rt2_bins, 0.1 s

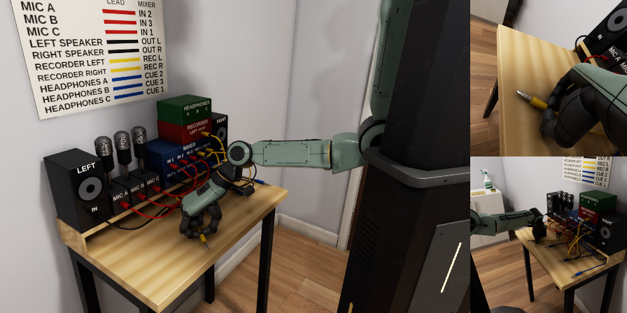R 228 367 -3, 0 0 -100, -2 100 0, 0, tips 23 46 128, 25 65 130, 8 52 79, -14 50 71. Base. Camera -464 469 539, 88 -25 -39, -27 -96 2

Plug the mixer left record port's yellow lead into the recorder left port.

0 127 128 131 127 128 124 254 128 128 128 128 128 128 128 128 128 128 128 127 128 128 128
